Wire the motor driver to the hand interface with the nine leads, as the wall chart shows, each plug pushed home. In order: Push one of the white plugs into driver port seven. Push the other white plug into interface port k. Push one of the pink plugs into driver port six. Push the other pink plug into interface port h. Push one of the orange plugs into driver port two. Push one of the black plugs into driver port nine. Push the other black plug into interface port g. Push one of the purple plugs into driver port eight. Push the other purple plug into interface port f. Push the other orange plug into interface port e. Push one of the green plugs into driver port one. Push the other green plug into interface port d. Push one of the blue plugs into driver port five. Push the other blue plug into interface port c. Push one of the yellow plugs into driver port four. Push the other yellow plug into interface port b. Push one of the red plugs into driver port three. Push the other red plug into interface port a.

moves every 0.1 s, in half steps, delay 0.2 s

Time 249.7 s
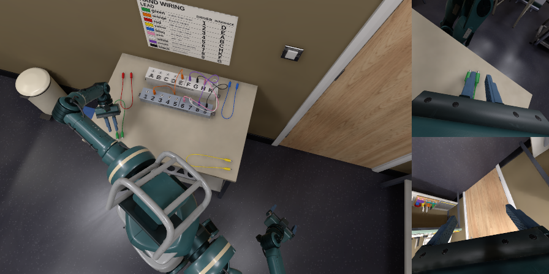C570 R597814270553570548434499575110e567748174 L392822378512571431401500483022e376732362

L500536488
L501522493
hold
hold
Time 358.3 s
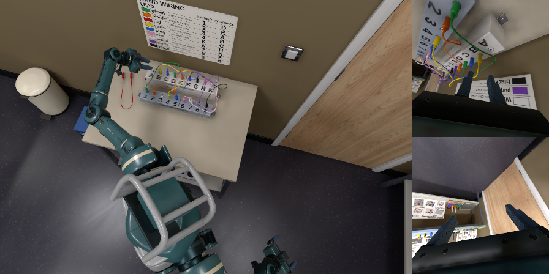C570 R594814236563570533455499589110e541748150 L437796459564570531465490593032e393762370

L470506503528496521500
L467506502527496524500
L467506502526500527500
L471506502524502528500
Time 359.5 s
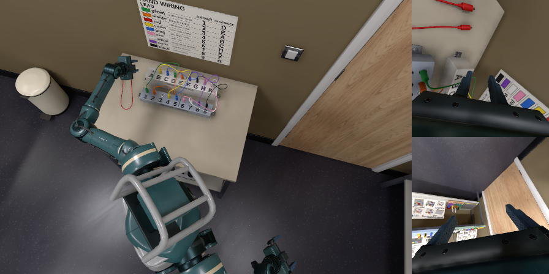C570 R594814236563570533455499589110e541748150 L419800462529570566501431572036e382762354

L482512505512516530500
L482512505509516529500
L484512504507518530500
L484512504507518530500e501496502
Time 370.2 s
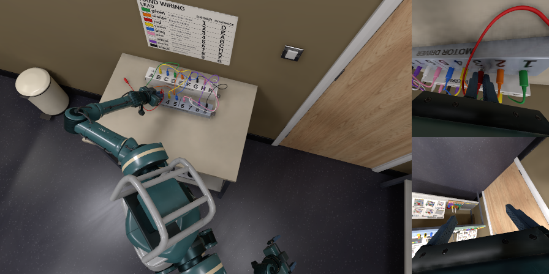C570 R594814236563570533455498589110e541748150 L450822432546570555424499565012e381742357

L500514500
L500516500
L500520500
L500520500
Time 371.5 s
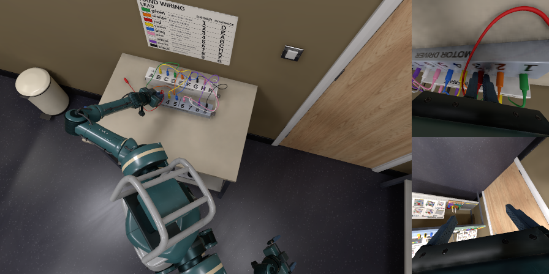C570 R594814236563570533455498589110e541748150 L450824432546569556424499565012e381745356

hold
hold
L500498500500500500515
L500498500502500499510
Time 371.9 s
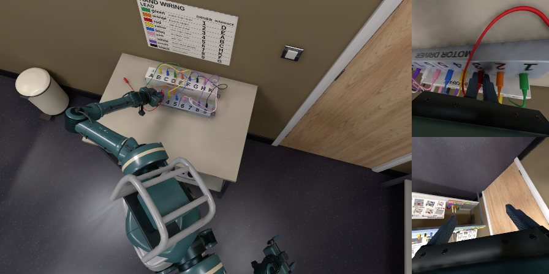C570 R594814236563570533455499589110e541748150 L450823432546570554424499565012e381743357

hold
hold
L495494496
L488482486
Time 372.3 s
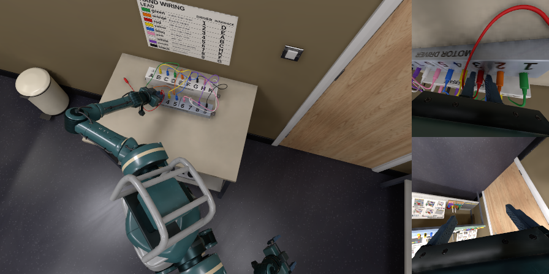C570 R594814236563570533455499589110e541748150 L450823432546570555424499565022e381743357

L485470481500500500503
L487460484e493462479
L489458488500500500503
L489458488
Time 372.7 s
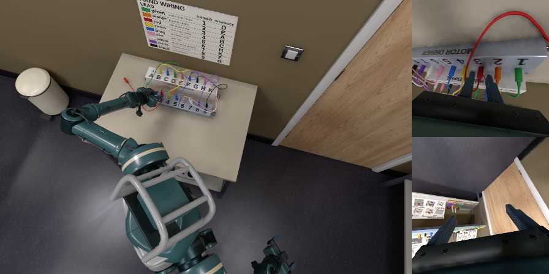C570 R594814236563570533455499589110e541748150 L448818429546570555424499565025e380739354

L489458488500500500504
L489458488
L492468490
L495486496
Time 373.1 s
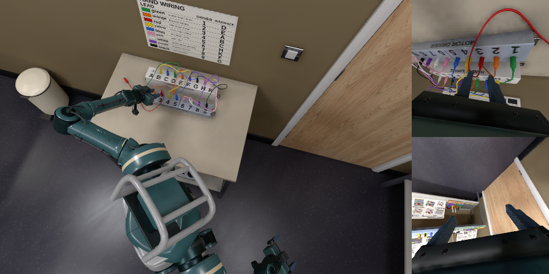C570 R594814236563570533455499589110e541748150 L445809426546570555424499565032e380728350

hold
hold
hold
hold
L484492509506502515500
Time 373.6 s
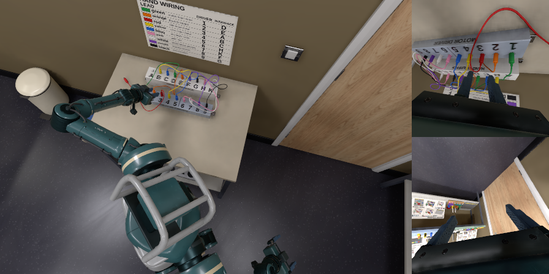C570 R594814236563570533455499589110e541748150 L444806425546570555424499565032e382720349

L466484517513504527500
L457480521516504533500
L459482520514504533500
L461486521513506532500
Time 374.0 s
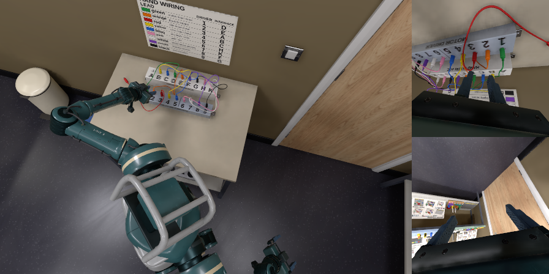C570 R594814236563570533455499589110e541748150 L440803427537572559426484566032e380722347

L463492520513510532504e500498500
L468496520511512533500
L471500518509512534500
L474504519508514532497
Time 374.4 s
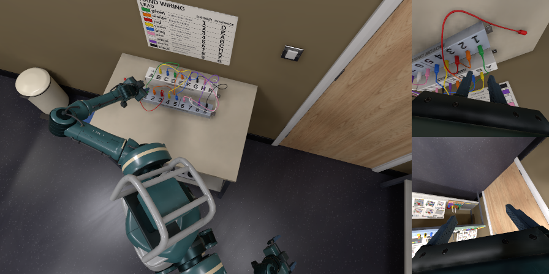C570 R594814236563570533455499589110e541748150 L431801432523573564437461567036e380721346

L474504519508514532500
L476504518507516533500
L478504519506516531500
L477506517504516532500
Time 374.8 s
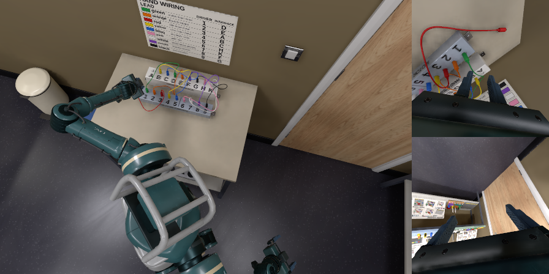C570 R594814236563570533455499589110e541748150 L425801436512573567457443570033e382719349

L477506517504516532500
L478508519501516531500
L478508519499516530500
L482508517499518530500
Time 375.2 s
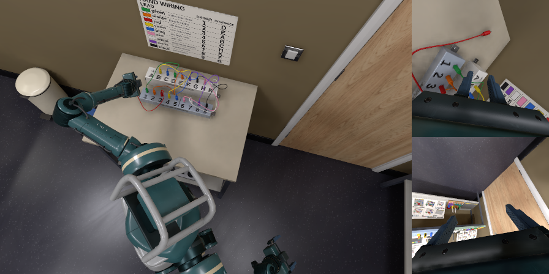C570 R594814236563570533455499589110e541748150 L420803440502573568482433572033e385717353

L480508518499518532500
L479510516499518530500e517496523
L480508518496518530500
L480510518494516531500
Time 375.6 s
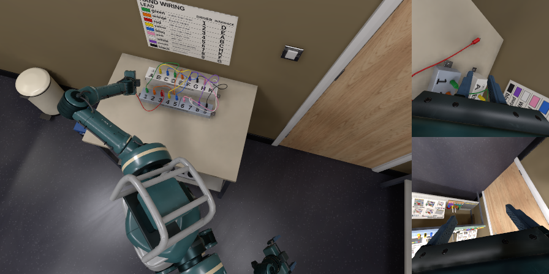C570 R594814236563570533455499589110e541748150 L416805444494573568508433574033e390714359

L479512516495516532500
L479514516494518531500
L479514516493518529500
L479516516492516532500
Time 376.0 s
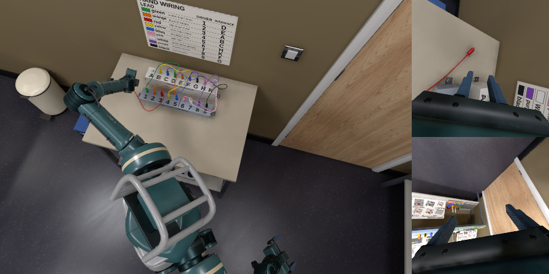C570 R594814236563570533455499589110e541748150 L411807448485574566534441574033e395712365

L480516518492516532500
L482518517491518530500
L481520515490518528500
L479522516489516529500e520518523
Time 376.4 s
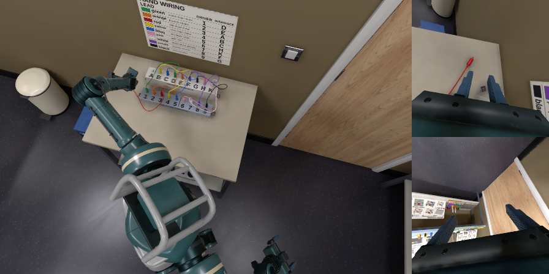C570 R594814236563570533455499589110e541748150 L406811452476573564555456571033e402712371

L479522516489516529500
L481522515489518529500
L479524516487518530500
L482526517486516528500
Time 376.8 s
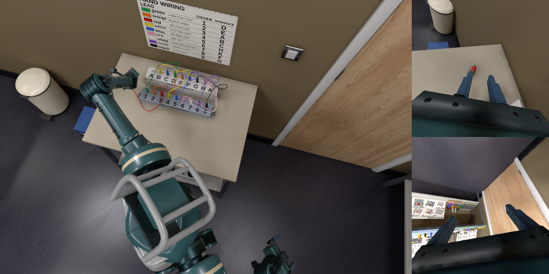C570 R594814236563570533455499589110e541748150 L402815455468573561572477565033e406716377

L484524513487514526500
L490514508493510516500
hold
hold
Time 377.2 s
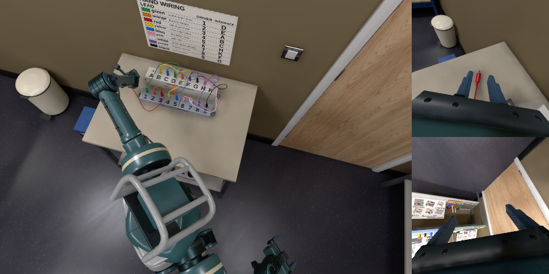C570 R594814236563570533455499589110e541748150 L398821458461572558582499557033e411721382

L500500500500500500500
L500500500
L500504500500500500503
L500520504
L497538511500500500494
L494548515
